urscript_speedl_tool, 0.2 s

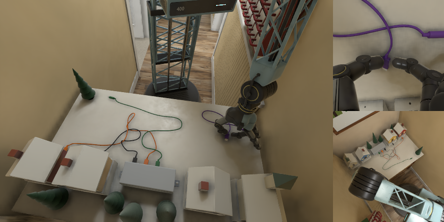R 309 661 304, -3 99 -14, 94 -2 -34, 14, tips 0 -21 158, 30 124 157, 0 17 160, -30 125 157. Base. Camera 676, 2 84 54, 100 -2 0

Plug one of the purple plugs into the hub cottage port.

speedl(in_tool([0.000, -0.003, 0.001, 0.00, 0.00, 0.00]), a=5)
rq_move(226)
set_thumb([0.000, 0.000, 0.000])
set_index([0.000, 0.000, 0.000])
set_middle([0.000, 0.000, 0.000])
set_ring([0.000, 0.000, 0.000])
set_base([0.000, 0.000, 0.00])
